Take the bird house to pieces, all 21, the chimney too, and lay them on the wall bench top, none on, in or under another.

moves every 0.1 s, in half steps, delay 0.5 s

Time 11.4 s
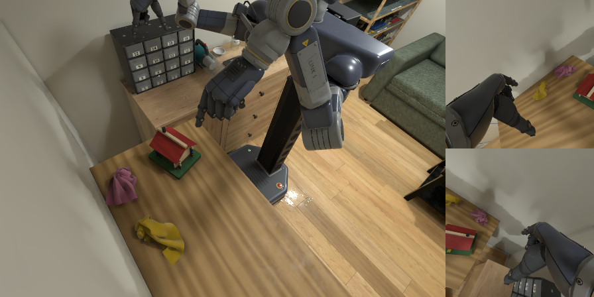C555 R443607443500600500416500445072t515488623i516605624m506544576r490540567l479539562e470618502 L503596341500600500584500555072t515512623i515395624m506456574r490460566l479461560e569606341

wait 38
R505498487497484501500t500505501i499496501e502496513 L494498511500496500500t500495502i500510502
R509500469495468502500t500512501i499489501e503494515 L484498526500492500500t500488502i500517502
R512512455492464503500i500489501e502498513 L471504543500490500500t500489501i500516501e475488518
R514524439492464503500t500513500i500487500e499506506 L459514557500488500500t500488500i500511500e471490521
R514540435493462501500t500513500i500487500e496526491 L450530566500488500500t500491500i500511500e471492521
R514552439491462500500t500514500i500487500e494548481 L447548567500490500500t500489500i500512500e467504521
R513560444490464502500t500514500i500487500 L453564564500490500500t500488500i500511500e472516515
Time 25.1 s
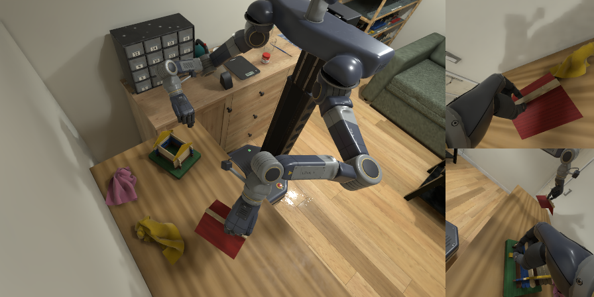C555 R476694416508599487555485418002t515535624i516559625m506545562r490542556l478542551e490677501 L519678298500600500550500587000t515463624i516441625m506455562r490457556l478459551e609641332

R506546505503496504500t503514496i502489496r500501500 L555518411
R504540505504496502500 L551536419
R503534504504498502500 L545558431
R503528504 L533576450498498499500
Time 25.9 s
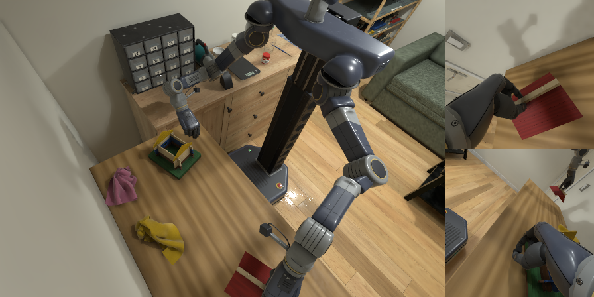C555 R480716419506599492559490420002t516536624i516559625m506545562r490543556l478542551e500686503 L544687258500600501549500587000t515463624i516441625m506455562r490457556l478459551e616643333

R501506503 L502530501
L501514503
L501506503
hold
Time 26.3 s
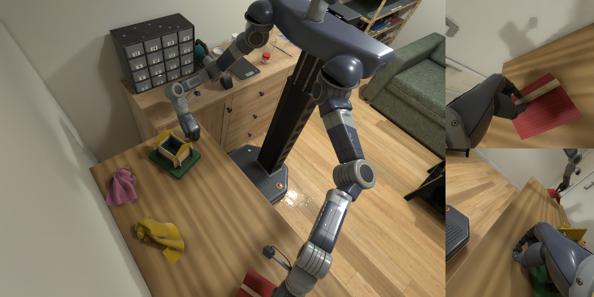C555 R480721419505600493560491421001t516536624i516560625m506545562r490543556l478542551e501687503 L548705251500600501548499588000t515463624i516441625m506455562r490457556l478459551e611650334

hold
hold
hold
Rt501512495i502487495
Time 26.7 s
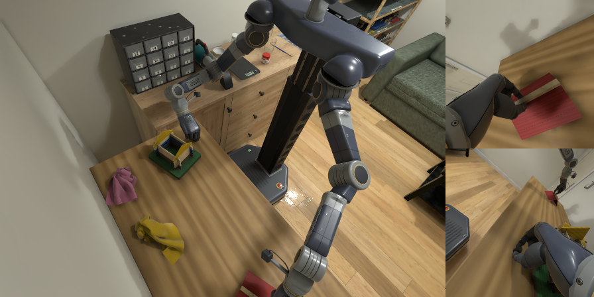C555 R480722419505600493560491421002t517536624i516560625m506545562r490543556l478542551e502687503 L549711250500600500548500588000t515463624i516441625m506455562r490457556l478459551e609652335

R497498505 L499496506
hold
Rt501513495i502488496
Rt499507498
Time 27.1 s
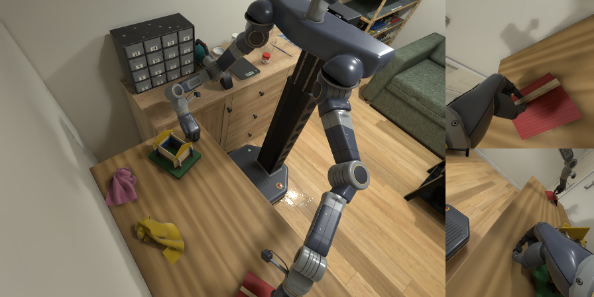C555 R480722419505600493560491421002t517536624i516560625m506545562r490543556l478542551e502687503 L549712250500600500548500588000t515463624i516441625m506455562r490457556l478459551e609653335

Rt498493503i499507503m500498509r500498507l501498506
Rt498496503i499504503m500498512r500497510l501497509
Rt499498502i499502502r500498509
Rt500503501i500497501
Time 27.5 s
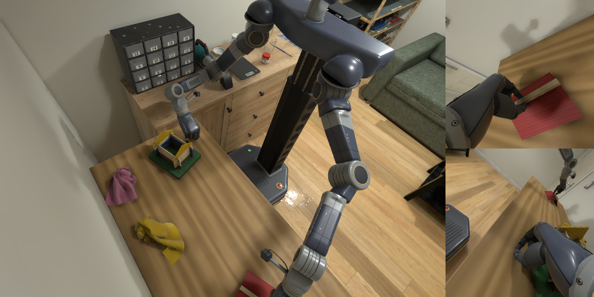C555 R480722419505600493560491420000t517542621i517553622m506545562r490543556l478542551e502687503 L549712250500600500548500588000t515463624i516441625m506455562r490457556l478459551e609653335

Rt500501500i500498500 Lt502486495i501512496
R501498503t500488500i499511500 Lt501494498i500505498
R501496503t500482500i499517500 L501494503t500501500i500499500
R501494503 L501492503t500502500i500498500
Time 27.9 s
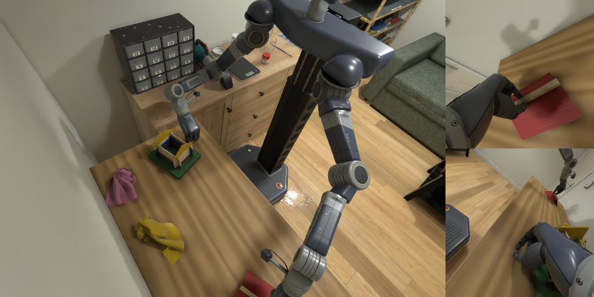C555 R480722419505600493560491420000t515538624i516557625m506543571r490540564l479539557e502687503 L549712250500600500548500588000t515463624i516441625m506455562r490457556l478459551e609653335

R501494503 L501490503t500503500i500498500
R501488503 L501484503t500504500i500497500
R501478503 L500476504t500511500i500491500m500500502r500502502l500501502
R494472512498506499500 L493476517500508500500t500513500i500489500m500501507r500501504l500501503
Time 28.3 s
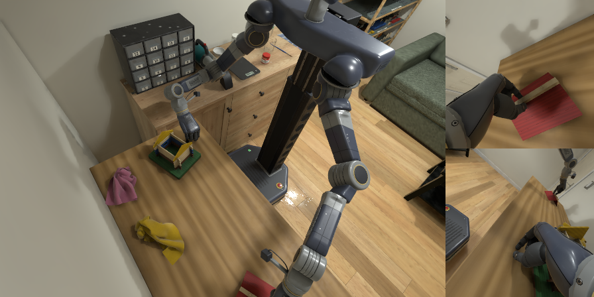C555 R480722419505600493560491421002t515534624i516560626m506543574r490540566l479539560e502687503 L549712250500600500548500588000t515463624i516441625m506455562r490457556l478459551e609653335

R485470524498512499500 L483480536500522500500i499491500m500501506r500503505
R475462539498516499500 L469480559500528500500m500500506r500501506l501501505
R465454554496518498500 L458476575500530500500m500500506e526506507
R458450564496516498500 L452474588500530500500r500499503l501501504e522504505
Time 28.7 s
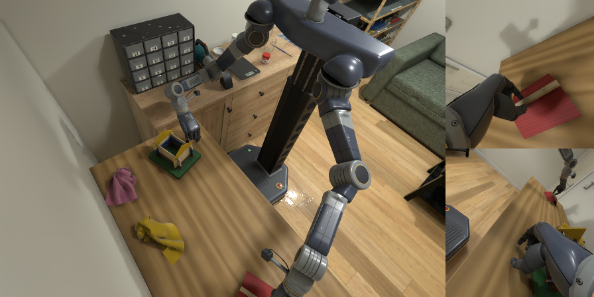C555 R480720419505600493560491420021t515522624i515572626m506543574r490540566l479539560e501687503 L549709250500600500548500588006t515467624i516438625m506455562r490457556l478459551e610652335

R454450571498516499500 L450472591500528500500r500500502l500500502e515506506
R450452573498518499500 L449472593502528501500r500500502e507504504
R450456573496518498500 L447474594502530501500m500500501l500500501e502500501
R451460572496516498500 L449478593500530500500e496500498
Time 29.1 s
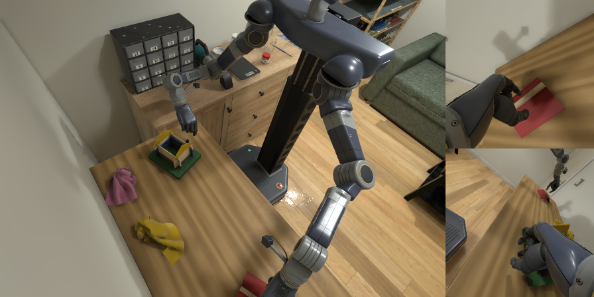C555 R476712425505599491552490415021t515522624i515572626m506543574r490540566l479539560e502686506 L543705259500600500561500579022t515479624i515427625m506456569r490460563l478460556e614653336

R455466569499516497500 L449480593501530498500e490500497
R459472562499516497500 L447480592502530501500e484500496
R467480550498516499500 L447482594502528501500e479500496
R476490537498514499500 L448484595502528501500e473500495
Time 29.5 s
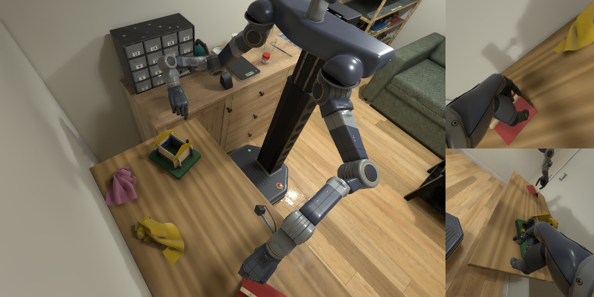C555 R465701440504599488540487409021t515522624i515572626m506543574r490540566l479539560e502685513 L532699279500600499577500563023t515479624i515427625m506456574r490460566l478461559e618654337

R484496526498508499500 L449486593500530500500e470498493
R493498514500504500500 L449486593500530500500e463496492
R499500506 L447484592502528501500e459494492
R501500503 L447484592502528501500
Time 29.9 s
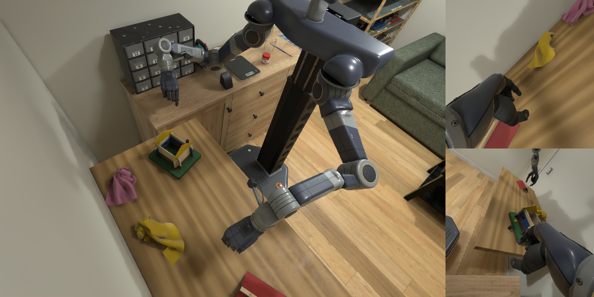C555 R455694454504599485528485405021t515522624i515572626m506543574r490540566l479539560e501681519 L520695299500600499590500544023t515479624i515427625m506456574r490460566l478461559e617654337

L449484593500530500500
L449484593500530500500
L449484593500528500500e440488498
L449484593500528500500e437484499
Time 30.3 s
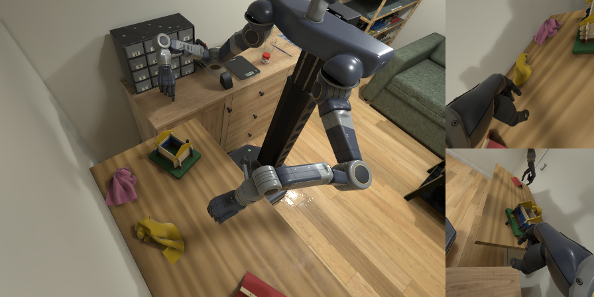C555 R452694459504599485522484404021t515522624i515572626m506543574r490540566l479539560e502681521 L508692320500600499597500523023t515479624i515427625m506456574r490460566l478461559e611654336

L450484591502530501500e433484503
L450486591502530501500
L449486593500528500500
L450490591500528500500
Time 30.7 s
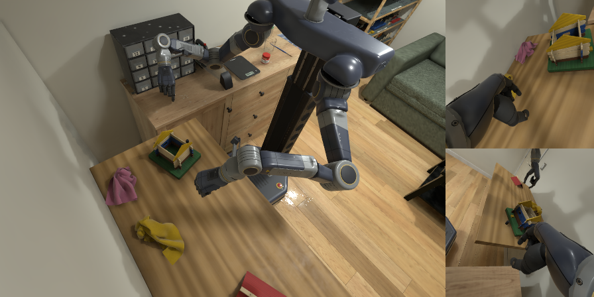C555 R452694459504599485522484404021t515522624i515572626m506543574r490540566l479539560e502681521 L496688341500600500600500501023t515479624i515427625m506456574r490460566l478461559e600653335

L452492588502530501500e427488523
L458496577501528503500
L465500563499528502500
L476504546500524500500
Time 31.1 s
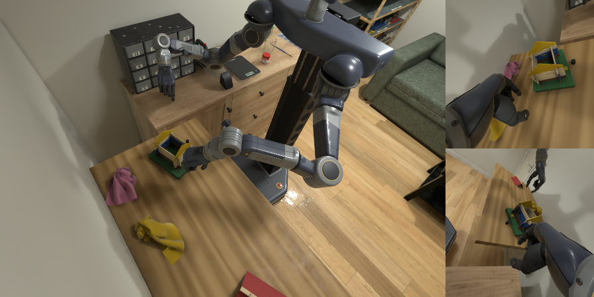C555 R452694459504599485522484404021t515522624i515572626m506543574r490540566l479539560e502681521 L485685361500600500598500478023t515479624i515427625m506456574r490460566l478461559e586649335

L486504531502514501500
L494502515501506503500
hold
hold
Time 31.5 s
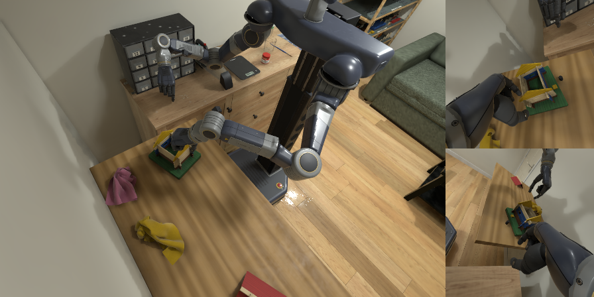C555 R452694459504599485522484404021t515522624i515572626m506543574r490540566l479539560e502681521 L474684379500600500590500457023t515479624i515427625m506456574r490460566l478461559e570647340

R503498499 L504498500500500500500
hold
R503498499
R504498497
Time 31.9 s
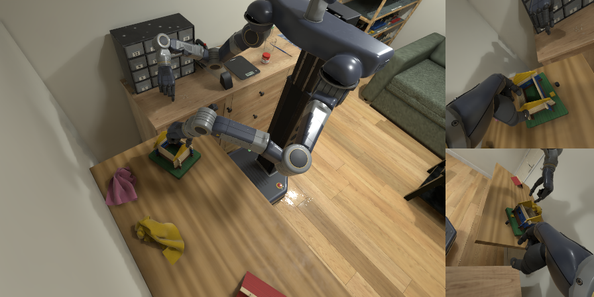C555 R452694459504599485522484404021t515522624i515572626m506543574r490540566l479539560e502681521 L471685385500600500586500449023t515479624i515427625m506456574r490460566l478461559e564647344

hold
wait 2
L503510499t500495500i500504500
L504522497
L504528497i500504500
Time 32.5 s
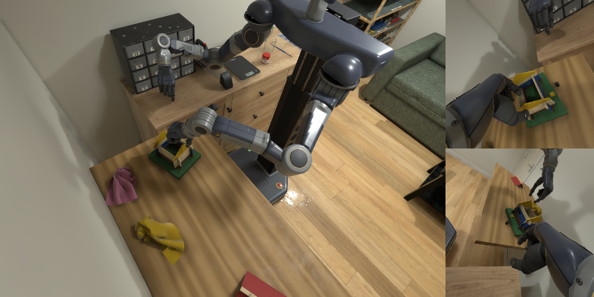C555 R452694459504599485522484404021t515522624i515572626m506543574r490540566l479539560e502681521 L471685385500600500586500449023t515479624i515427625m506456574r490460566l478461559e564647344

L504526497t500496500i500504500e504508502
R503498499 L503524499t500496500i500504500
L503522499i500504500
L503514499t500496500i500504500
L503508499t500496500i500504500
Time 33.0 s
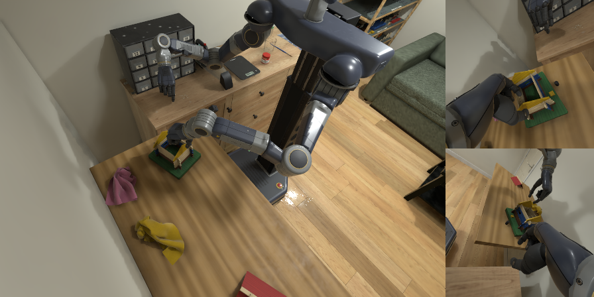C555 R452694459504599485522484404021t515522624i515572626m506543574r490540566l479539560e502681521 L471688385500600500586500449018t515476624i515429625m507456574r490460566l478461559e564649344

Lt500496500i500505500
Lt500496500i501505500
Lt500496500i501505500
Lt500496500i501505500
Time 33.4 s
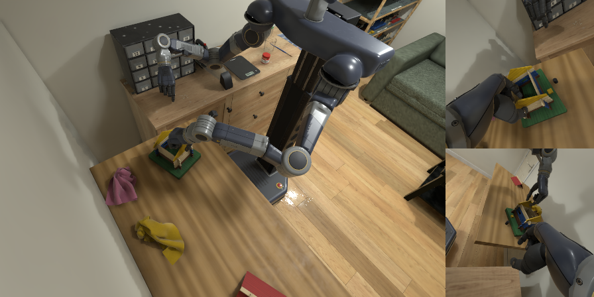C555 R452694459504599485522484404021t515522624i515572626m506543574r490540566l479539560e502681521 L471693385500600500586500449012t515472624i515434625m507456574r490460566l478461559e565651345

Lt500496500i500505500
Lt499496500i500505500
L503496499t499496500i500505500
L503490499t500496500i501505500
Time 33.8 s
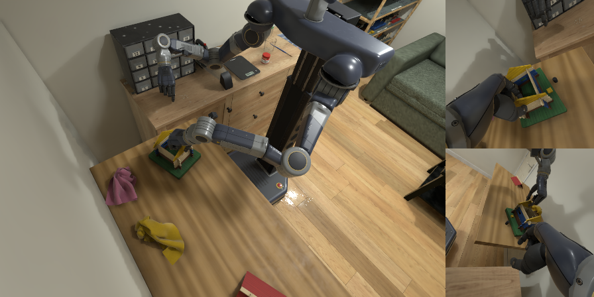C555 R452694459504599485522484404021t515522624i515572626m506543574r490540566l479539560e502681521 L471695384500600500586500449005t515467624i515439625m507456574r490460566l478461559e565652345

L502484501t501498499i501503499
L504482502t501497498i501503498m500500498r500500498l500500499
L504478502m500500497l501500498
L503478499t500497499i500502499r500500497
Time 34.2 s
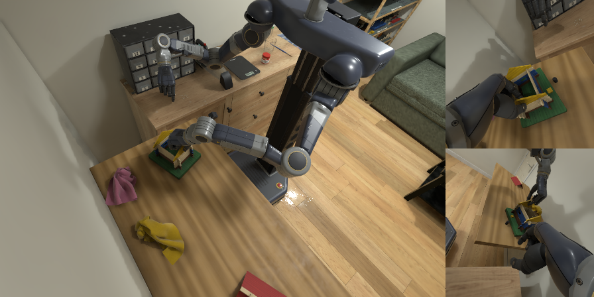C555 R452694459504599485522484404021t515522624i515572626m506543574r490540566l479539560e502681521 L471695384500600500586500449000t515463624i516445626m506456574r490460566l478461559e565652345

L503486499m500500498l501500498
hold
hold
hold
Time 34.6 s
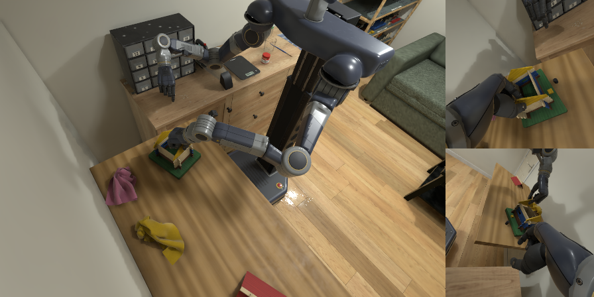C555 R452694459504599485522484404021t515522624i515572626m506543574r490540566l479539560e502681521 L471692385500600500586500449000t515462624i517446626m506456574r490460566l478461559e565651345

hold
hold
L505500498
hold
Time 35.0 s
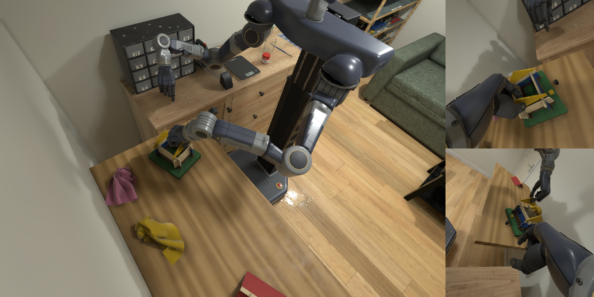C555 R452694459504599485522484404021t515522624i515572626m506543574r490540566l479539560e502681521 L471689384500600500586500449000t515462624i516445626m507456571r490460563l479461557e565649344

L504500497
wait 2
L514498491503498506500
L529498479507496513500
L547496461509496514500e568526477
L564496447507496513500e586528477
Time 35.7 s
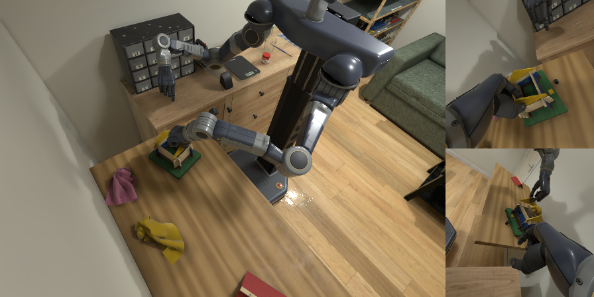C555 R452694459504599485522484404021t515522624i515572626m506543574r490540566l479539560e502681521 L471689384500600500586500449000t515462624i516445626m507456571r490460563l479461557e565650344

L576500436507496513500e600536485
L582502430509496514500e607542495
L583506428507496513500e606544508
L584512429507496513500e600542520
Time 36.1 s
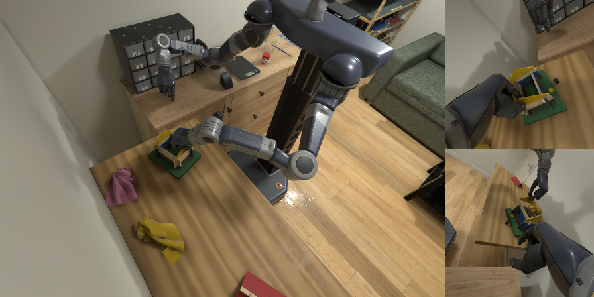C555 R452694459504599485522484404021t515522624i515572626m506543574r490540566l479539560e502681521 L475689381494600503587507450000t515462624i516445626m507456571r490460563l479461557e570653343

L583516431508496511500e593542528
L582520430508496511500e583540536
L582522430508496511500e573536542
L582522430507496513500e563532544
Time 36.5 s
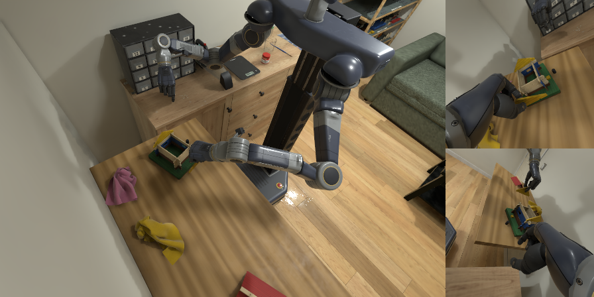C555 R452694459504599485522484404021t515522624i515572626m506543574r490540566l479539560e502681521 L491689367483598508587519454000t515462624i516445626m507456571r490460563l479461557e593660339

L581524432507496513500e552528543
L581524432508494511500e541522537
L582522430508496511500e533514531
L582524430507496513500e524508524
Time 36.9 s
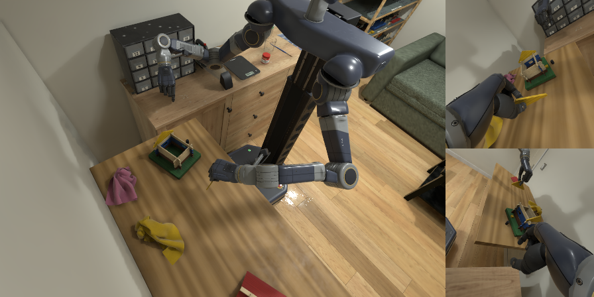C555 R452693459504599485522484404021t515522624i515572626m506543574r490540566l479539560e502681521 L509693351473596513586530459000t515462624i516445626m507456571r490460563l479461557e614670346

L579528431507496513500e516506517
L577534434507496513500e509504509
L572546440507496513500e502500501
L563554447508496511500
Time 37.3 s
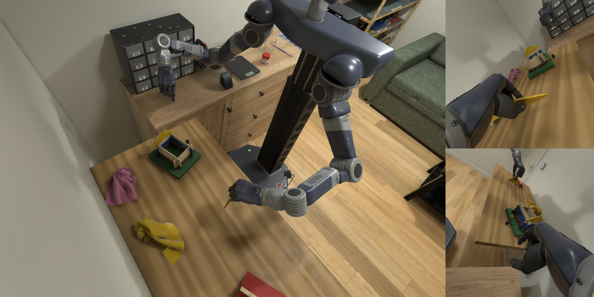C555 R452694459504599485522484404021t515522624i515572626m506543574r490540566l479539560e502681521 L526698336463591517584540464000t515462624i516445626m507456571r490460563l479461557e627677356

L548556460508496511500
L535550471507496513500
L523538482504496509500
L514526490503496504500
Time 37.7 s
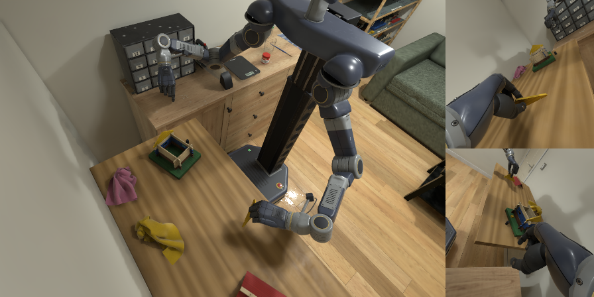C555 R452694459504599485522484404021t515522624i515572626m506543574r490540566l479539560e502681521 L543705321453586520580551469000t515462624i516445626m507456571r490460563l479461557e631679360

L506512497
hold
hold
hold
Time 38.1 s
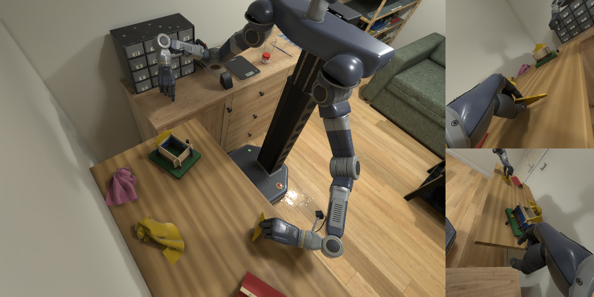C555 R452694458504599485522484404021t515522624i515572626m506543574r490540566l479539560e502681521 L553717312444579524576561475000t515462624i516446626m507456571r490460563l479461557e628679359

hold
hold
L501498503
hold
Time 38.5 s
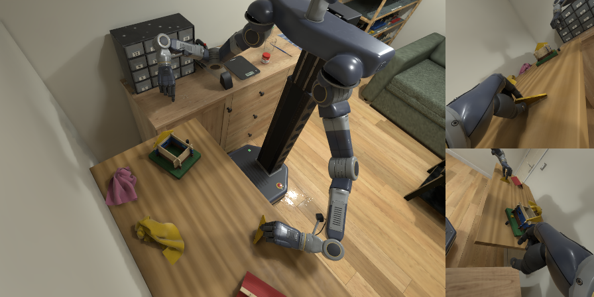C555 R452693459504599485522484404021t515522624i515572626m506543574r490540566l479539560e502681521 L553719311443579524575561477000t515462624i516446626m507456571r490460563l479461557e627679359

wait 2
Lt500499500i500502500
L502498501t501500500i500501500
L507498499t500502500i500498500
L510496498t500503500i500497500
L513494498t500504500i500495500
L518492496t500508500i499491500m500500501r500500501l500500501
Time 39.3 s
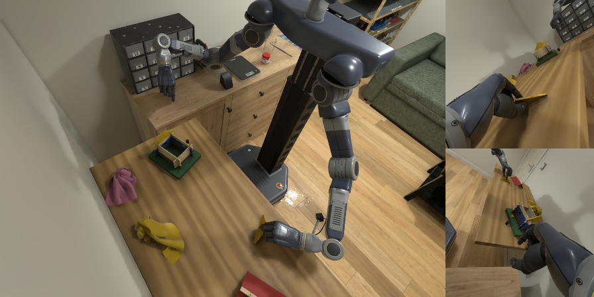C555 R452693459504599485522484404021t515522624i515572626m506543574r490540566l479539560e502681521 L553719311443579524576561477000t515462624i516445626m507456571r490460563l479461557e627679359

L523490494t500515500i499484500m500500502r500500502l500500502
L525486495
L522478496m500500502r500500502l500500502
L517470498t500503500e516488495
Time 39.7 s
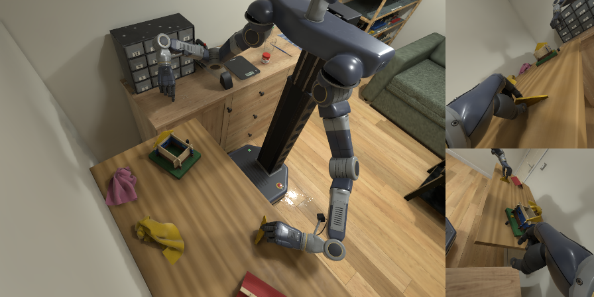C555 R452693459504599485522484404021t515522624i515572626m506543574r490540566l479539560e502681521 L555719311443579524576561477000t515464624i516443626m507456571r490460563l479461557e627679359

L496472512497504496500
L469476529494504490500m500500501
L444474547492504489500
L428468560494504490500e502514517
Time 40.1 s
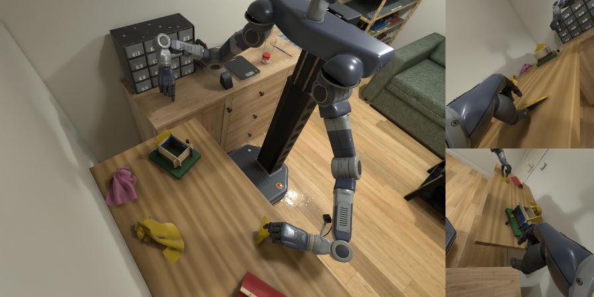C555 R452693459504599485522484404021t515522624i515572626m506543574r490540566l479539560e502681521 L559716309443579524576561477021t515478624i515428626m507456573r490460565l479461558e629678358

L423466566494504490500e499510511
L422464568494504490500e494506503
L419464568494504490500e488502494
L417468568494504490500e481498484
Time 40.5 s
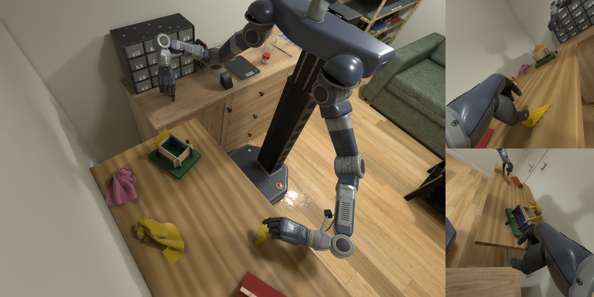C555 R452693458504599485522484404021t515522624i515572626m506543574r490540566l479539560e502681521 L556711313448582522578557473023t515479624i515427626m507456574r490460566l479461559e632678360

L417472568494504490500e474494475
L419474568494504490500e468488470
L419476568494504490500e460484464
L417478569494504490500e450478458
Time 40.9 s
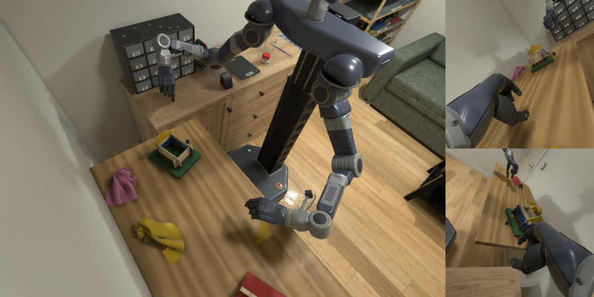C555 R452693459504599485522484404021t515522624i515572626m506543574r490540566l479539560e501681521 L539703327456587520581549468023t515479624i515427626m507456574r490460566l479461559e632680362

L417480569494502490500e440474455
L417480569494502490500e431470455
L418478570494504490500e418466457
L417478567492504489500e408460464
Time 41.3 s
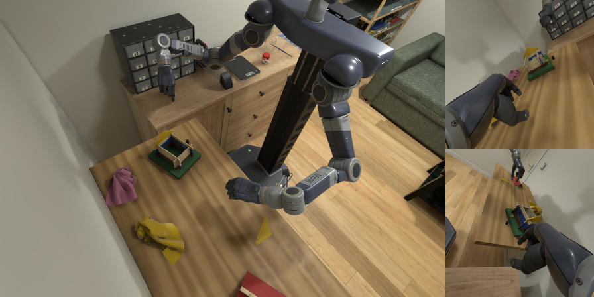C555 R452693459504599485522484404021t515522624i515572626m506543574r490540566l479539560e501681521 L521698342464592517584540463023t515479624i515427626m507456574r490460566l479461559e627678357

L417480567492504489500e400456471
L417480569494504490500e395456481
L417480569494502490500e391454493
L417478567494502490500e389452505
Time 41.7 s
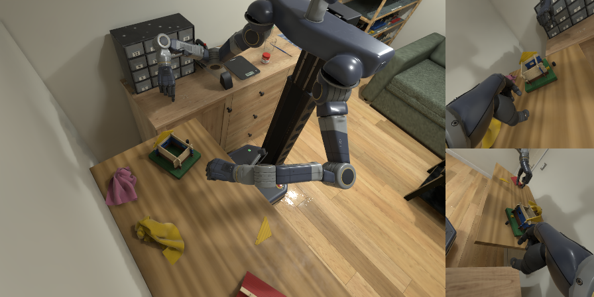C555 R452694459504599485522484404021t515522624i515572626m506543574r490540566l479539560e502681521 L502694357473595514586530459023t515479624i515427626m507456574r490460566l479461559e614672347

L417478567493504492500e386452520
L417482567493504492500e388454534
L420486567494504490500e393456546
L424490564494504490500e398458557
